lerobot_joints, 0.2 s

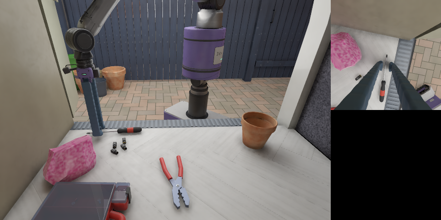R joints 92 76 59 0 45 39, 4 -900 538, 0 0 -100, -76 64 0, 32. Torso joints 105. Camera 758 -1225 1043, -60 64 -47, 73 68 0
{"j1.pos": 91.6, "j2.pos": 75.7, "j3.pos": 59.2, "j4.pos": -0.2, "j5.pos": 45.1, "j6.pos": 38.7, "grip.pos": 17, "t1.pos": 105.0}

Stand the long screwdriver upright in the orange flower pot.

{"j1.pos": 91.6, "j2.pos": 76.1, "j3.pos": 59.2, "j4.pos": -0.2, "j5.pos": 44.4, "j6.pos": 38.7, "grip.pos": 17, "t1.pos": 105.0}
